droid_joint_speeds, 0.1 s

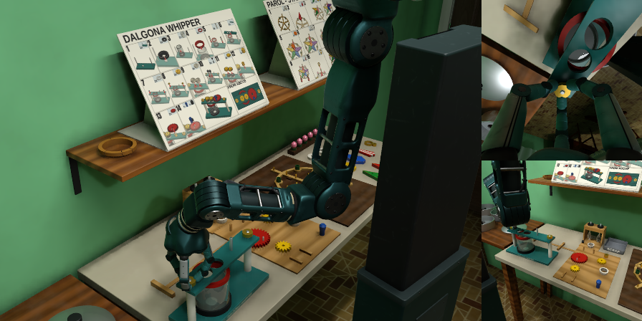R joints -72 1 106 -33 -84 -126, 240 307 939, 0 1 -100, -96 -26 0, 19, tips 0 -16 151, 15 9 151, -17 10 152. Torso joints 832. Base. Camera -525 797 1698, 68 -57 -45, -64 -77 0

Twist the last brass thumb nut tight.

[-0.05, 0.03, -0.04, -0.12, -0.08, 0.09, 0.81, -0.010, -0.006, 0.008, 0.000, 0.000, 0.000, 0.000, 0.000, 0.000, 0.000, 0.000, 0.000, 0.00]
